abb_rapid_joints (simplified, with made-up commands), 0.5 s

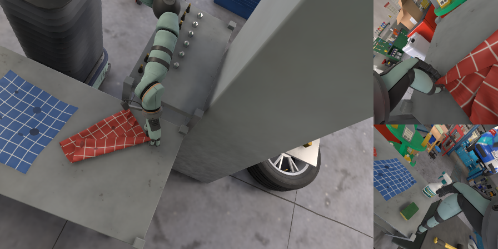R joints 141 45 -91 110 -110 93 -114, 404 23 1200, 0 0 -100, 100 0 0, 81, tips 13 -10 103, 18 89 104, 3 90 105. L joints 21 84 -24 74 76 -59 67, 470 661 893, 0 -1 -100, -69 -72 0, 15, tips 13 -25 105, 18 -54 106, 3 -52 105. Torso joints 250. Camera 775 655 1765, -43 11 -90, -33 90 27
T_ROB_R: MoveAbsJ [141.4,44.6,-90.9,109.6,-110.0,93.1,-113.7], v10, fine, tool0;
T_ROB_R: g_MoveTo 80.6;
T_ROB_R: Set_thumb [12.6,-10.3,103.3];
T_ROB_R: Set_index [17.8,89.0,104.3];
T_ROB_R: Set_middle [3.4,89.6,105.3];
T_ROB_L: MoveAbsJ [20.6,84.4,-24.3,74.1,75.8,-59.2,67.3], v10, fine, tool0;
T_ROB_L: g_MoveTo 14.9;
T_ROB_L: Set_thumb [12.7,-25.3,104.5];
T_ROB_L: Set_index [17.7,-53.6,105.9];
T_ROB_L: Set_middle [3.1,-52.2,105.2];
Set_torso [249.8];

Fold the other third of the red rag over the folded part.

T_ROB_R: MoveAbsJ [141.4,44.5,-90.9,109.5,-110.0,93.1,-113.8], v10, fine, tool0;
T_ROB_L: MoveAbsJ [19.1,85.4,-24.1,76.3,75.6,-59.1,69.1], v20, fine, tool0;
T_ROB_L: g_MoveTo 0.0;
T_ROB_L: Set_thumb [12.7,-32.1,104.5];
T_ROB_L: Set_index [17.8,-42.2,105.0];
T_ROB_L: Set_middle [3.1,-42.7,105.3];
